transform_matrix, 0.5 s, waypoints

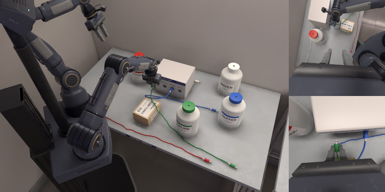R 536 173 99, 16 13 -98, 65 -76 0, 15. L 314 306 455, 26 -25 -93, -68 -73 0, 36. Base. Camera 143 -836 1176, 21 65 -73, 92 -38 -7
right matrix: 0.744 0.649 0.157 0.536 0.635 -0.761 0.134 0.173 0.207 0.000 -0.978 0.099; gripper: 0.015
left matrix: 0.681 -0.683 0.263 0.314 -0.636 -0.730 -0.249 0.306 0.363 0.002 -0.932 0.455; gripper: 0.036
base: 0.000 0.000 0.000

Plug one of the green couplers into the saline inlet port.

right matrix: 0.751 0.640 0.162 0.542 0.625 -0.769 0.135 0.180 0.211 0.000 -0.977 0.076; gripper: 0.000
left matrix: 0.680 -0.684 0.264 0.314 -0.637 -0.730 -0.249 0.306 0.363 0.001 -0.932 0.455
